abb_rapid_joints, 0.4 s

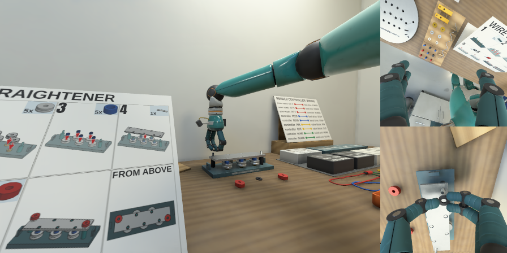R joints 93 87 -86 80 103 -81 35, 498 -484 81, 0 -1 -100, 92 -40 0, 11, tips 0 -16 129, 12 13 131, -12 12 131. L joints 131 69 -84 71 -65 114 -55, 487 283 377, 0 0 -100, 0 -100 0, 126, tips 0 75 145, 12 -74 147, -12 -74 147. Torso joints 464. Base. Head -41 2. Camera 175 -60 202, 75 -66 -4, -66 -75 0
T_ROB_R: MoveAbsJ [92.7,86.7,-85.9,79.5,103.4,-81.1,35.4], vmax, fine, tool0;
T_ROB_R: g_MoveTo 11.2;
T_ROB_R: Set_thumb [0.0,-15.7,129.2];
T_ROB_R: Set_index [11.5,13.1,130.7];
T_ROB_R: Set_middle [-11.5,12.1,130.7];
T_ROB_L: MoveAbsJ [131.2,68.7,-83.7,70.7,-64.8,114.3,-55.3], vmax, fine, tool0;
T_ROB_L: g_MoveTo 126.1;
T_ROB_L: Set_thumb [0.0,75.1,145.4];
T_ROB_L: Set_index [11.5,-74.1,146.5];
T_ROB_L: Set_middle [-11.5,-74.1,146.5];
Set_torso [464.3];
Set_base [0.0,0.0,0.0];
Set_head [-41.3,2.1];

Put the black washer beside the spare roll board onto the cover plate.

T_ROB_R: MoveAbsJ [92.6,86.1,-85.7,80.2,103.1,-80.8,36.6], vmax, fine, tool0;
T_ROB_R: g_MoveTo 0.0;
T_ROB_R: Set_thumb [0.0,-13.3,127.9];
T_ROB_R: Set_index [11.5,10.1,129.4];
T_ROB_R: Set_middle [-11.5,9.7,129.6];
Set_base [0.0,-0.1,0.0];
Set_head [-41.2,2.1];
